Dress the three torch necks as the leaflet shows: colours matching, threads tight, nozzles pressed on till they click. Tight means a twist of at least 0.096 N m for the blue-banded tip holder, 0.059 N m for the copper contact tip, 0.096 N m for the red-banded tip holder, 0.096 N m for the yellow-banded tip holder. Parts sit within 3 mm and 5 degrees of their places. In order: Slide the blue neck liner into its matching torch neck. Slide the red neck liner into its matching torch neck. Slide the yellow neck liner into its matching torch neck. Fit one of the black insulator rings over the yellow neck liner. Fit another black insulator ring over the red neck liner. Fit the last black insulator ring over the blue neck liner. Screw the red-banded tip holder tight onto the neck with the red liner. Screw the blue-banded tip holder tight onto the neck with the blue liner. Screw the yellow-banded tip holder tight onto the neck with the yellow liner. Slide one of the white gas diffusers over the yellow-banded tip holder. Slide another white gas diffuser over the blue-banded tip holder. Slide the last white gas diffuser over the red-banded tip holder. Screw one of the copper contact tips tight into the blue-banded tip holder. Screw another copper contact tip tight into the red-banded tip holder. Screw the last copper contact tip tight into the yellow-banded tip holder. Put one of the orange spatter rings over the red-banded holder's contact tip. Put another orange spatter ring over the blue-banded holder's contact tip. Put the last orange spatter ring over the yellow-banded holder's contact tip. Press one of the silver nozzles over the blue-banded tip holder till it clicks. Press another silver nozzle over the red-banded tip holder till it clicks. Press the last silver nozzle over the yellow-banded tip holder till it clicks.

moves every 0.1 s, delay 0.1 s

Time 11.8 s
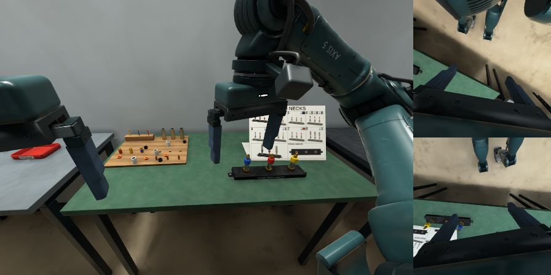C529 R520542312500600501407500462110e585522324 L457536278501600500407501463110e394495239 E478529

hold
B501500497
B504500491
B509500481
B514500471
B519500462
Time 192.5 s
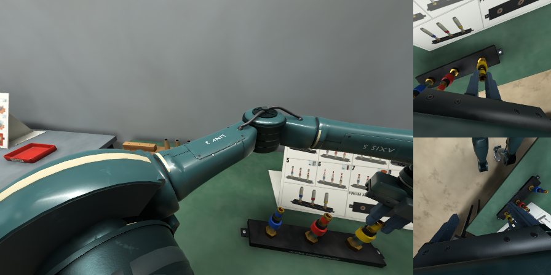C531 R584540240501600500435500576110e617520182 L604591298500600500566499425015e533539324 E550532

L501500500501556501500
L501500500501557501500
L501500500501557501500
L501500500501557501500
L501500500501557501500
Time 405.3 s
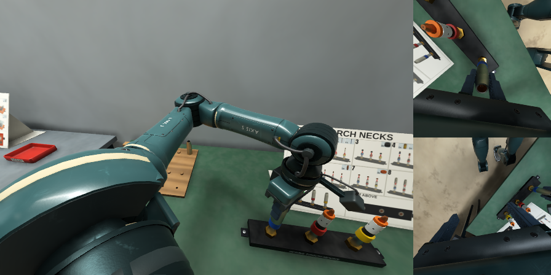C531 R584541240501600500435500576110e617521182 L550591307500600500414500449028e491539353 E550532

L499505500
L500502500
L500500500
L500498500
L500497500
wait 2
L500499500
L500501500
L500502500
L500502500500500500515
hold
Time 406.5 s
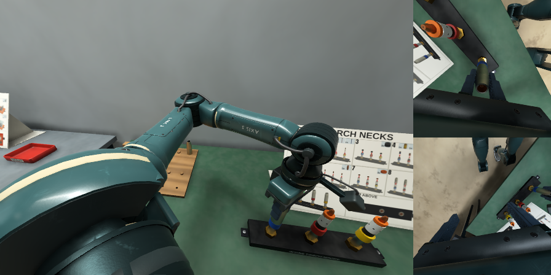C531 R584540240501600500435500576110e617520182 L550591307500600500414500449028e491539353 E550532

hold
hold
hold
hold
L500488500
L500475501
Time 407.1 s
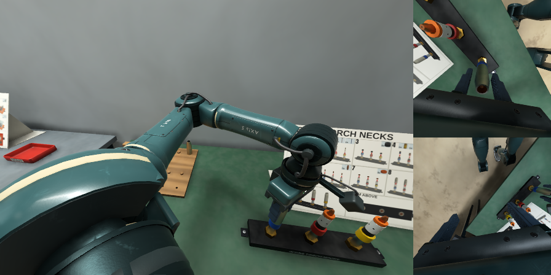C531 R584540240501600500435500576110e617521182 L550589307500600500414500449043e491539353 E550532

L496464505e494480499
L489462512e483480502
L477474524
L466491535
L460503540
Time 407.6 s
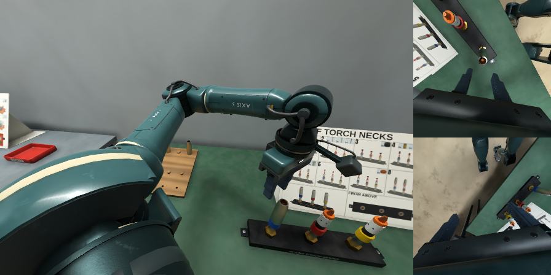C531 R584541240501600500435500576110e617521182 L543575314500600500414500450043e483532354 E550532

L460506540
L460507540
L460506541
L460506540
L461506541
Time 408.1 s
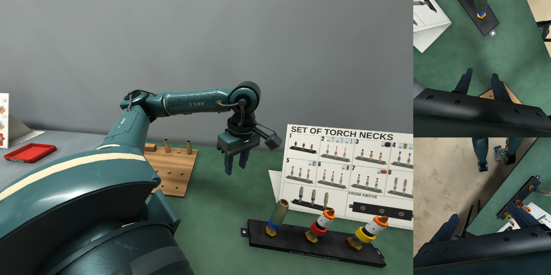C531 R584540240501600500435500576110e617521182 L522578335501600500414501450043e453539354 E550532

L461506540
L460506541
L460506541
L461506541
L461506541
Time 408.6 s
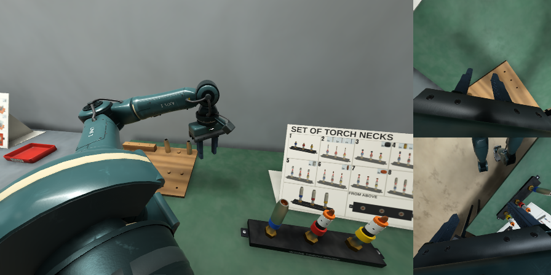C531 R584540240501600500435500576110e617521182 L501582356500600500414500449043e429543345 E550532

L460506541
L461506541
L461506541
L461506541500500501500
L460506541e493503495
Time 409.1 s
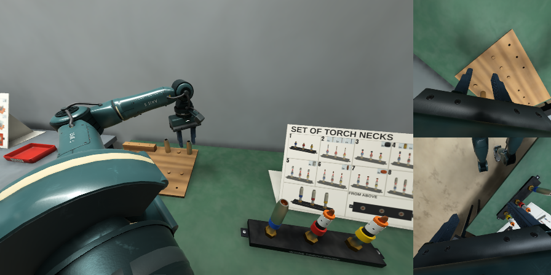C531 R584540240501600500435500576110e617521182 L479585378500600500414500449043e418544337 E550532

L461506541e496503498
L461506541e500502500
L460506542
L461508541
L467512536
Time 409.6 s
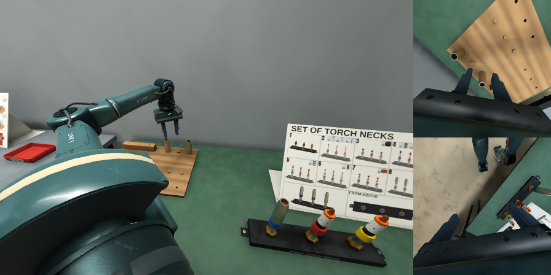C531 R584540240501600500435500576110e617520182 L456588401501600499414500449043e418544337 E550532

L474516528
L486517516
L496515506
L501509501
hold
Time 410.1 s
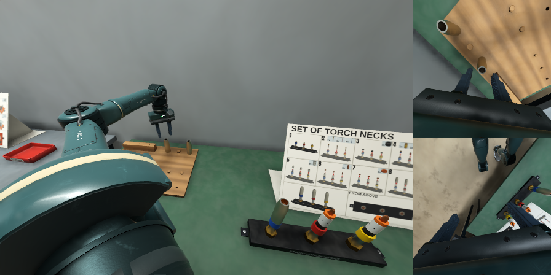C531 R584540240501600500435500576110e617520182 L449595409500600499414500449043e421544339 E550532

hold
L501500500
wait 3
L500510500
L500519499
L500525499
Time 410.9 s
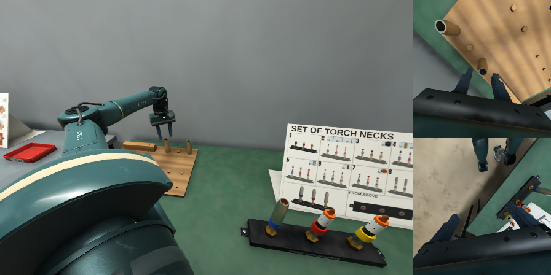C531 R584540240501600500435500576110e617520182 L449598409500600500414500449043e420544339 E550532

L500526500
L500524500
L500518500
L501512500
L500508500
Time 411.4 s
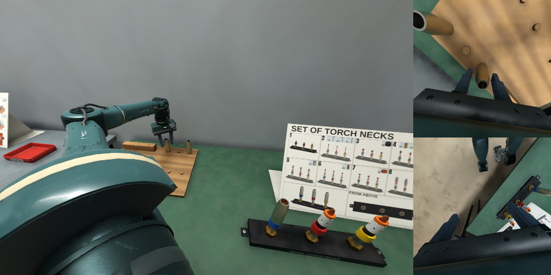C531 R584540240501600500435500576110e617520182 L449609409500600500414500449043e421545339 E550532

L500504500
hold
hold
L500500499500500500474
hold
L500500500
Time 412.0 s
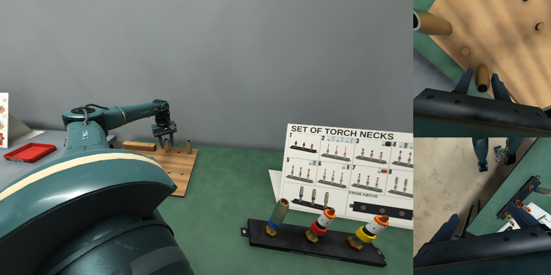C531 R584540240501600500435500576110e617520182 L449611409500600500414500449035e421545339 E550532

hold
hold
hold
L500496500
L500489500
L500482500
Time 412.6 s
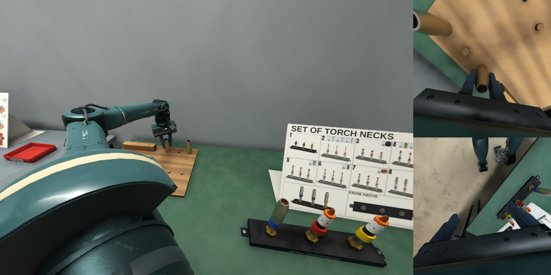C531 R584540240501600500435500576110e617520182 L449610408500600500414500449028e421545339 E550532

L500477500
L500477501
L500483501
L500491500
L500496500
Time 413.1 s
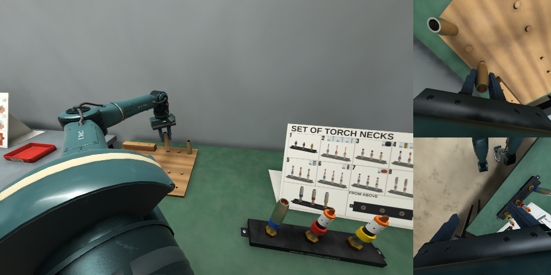C531 R584540240501600500435500576110e617520182 L449601409500600500414500449028e420544339 E550532

hold
hold
hold
L509497492
L520494483
